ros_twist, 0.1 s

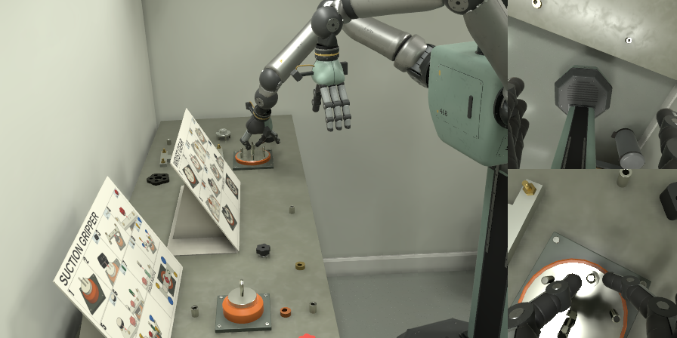R 529 -604 46, 9 -48 -87, -96 -27 5, 20, tips 0 -20 145, 23 90 138, 0 18 146, -23 90 138. L 482 -54 325, 0 0 -100, 0 -100 0, 126, tips 0 76 145, 23 -74 147, 0 -74 147, -23 -74 147. Base. Camera 1049 1274 826, -24 -88 -41, -96 29 -5

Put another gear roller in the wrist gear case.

right_twist: {linear: {x: 0.000, y: 0.000, z: 0.000}, angular: {x: 0.00, y: 0.00, z: 0.00}}
right_gripper: {position: 0.023}
right_thumb: {thumb_x: 0.000, thumb_y: 0.000, thumb_z: 0.000}
right_index: {index_x: 0.000, index_y: 0.040, index_z: -0.030}
right_middle: {middle_x: 0.000, middle_y: 0.000, middle_z: 0.000}
right_ring: {ring_x: 0.000, ring_y: 0.040, ring_z: -0.030}
left_twist: {linear: {x: 0.000, y: 0.000, z: 0.000}, angular: {x: 0.00, y: 0.00, z: 0.00}}
left_gripper: {position: 0.126}
left_thumb: {thumb_x: 0.000, thumb_y: 0.000, thumb_z: 0.000}
left_index: {index_x: 0.000, index_y: 0.000, index_z: 0.000}
left_middle: {middle_x: 0.000, middle_y: 0.000, middle_z: 0.000}
left_ring: {ring_x: 0.000, ring_y: 0.000, ring_z: 0.000}
cmd_vel: {linear: {x: 0.000, y: 0.000}, angular: {z: 0.00}}
